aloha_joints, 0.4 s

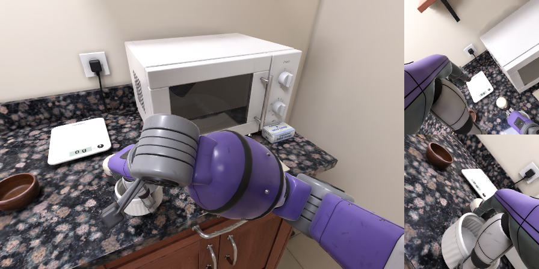R joints 76 27 -49 129 28 -100 38, 482 -37 81, 19 -7 -98, 90 41 14, 82, tips 16 -1 126, 21 96 126, 4 96 126, -13 95 122. L joints 168 5 -70 58 91 -115 57, 419 -27 528, 0 0 -100, -100 0 0, 96, tips 15 12 123, 21 -106 124, 4 -106 125, -13 -107 122. Torso joints 421. Camera 170 -37 411, 75 -35 -56, -42 -91 0
[2.931, 0.079, -1.220, 1.020, 1.597, -2.011, 0.990, 1.00, 0.015, 0.012, 0.123, 0.021, -0.106, 0.124, 0.004, -0.106, 0.125, -0.013, -0.107, 0.122, 1.327, 0.469, -0.851, 2.250, 0.487, -1.746, 0.668, 0.86, 0.016, -0.001, 0.126, 0.021, 0.096, 0.126, 0.004, 0.096, 0.126, -0.013, 0.095, 0.122, 0.421]

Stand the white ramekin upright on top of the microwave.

[2.930, 0.080, -1.220, 1.024, 1.597, -2.011, 0.993, 1.00, 0.015, 0.012, 0.123, 0.021, -0.106, 0.124, 0.004, -0.106, 0.125, -0.013, -0.107, 0.122, 1.418, 0.489, -0.756, 2.274, 0.584, -1.849, 0.663, 0.70, 0.015, 0.019, 0.127, 0.020, 0.086, 0.128, 0.005, 0.092, 0.126, -0.012, 0.092, 0.122, 0.422]
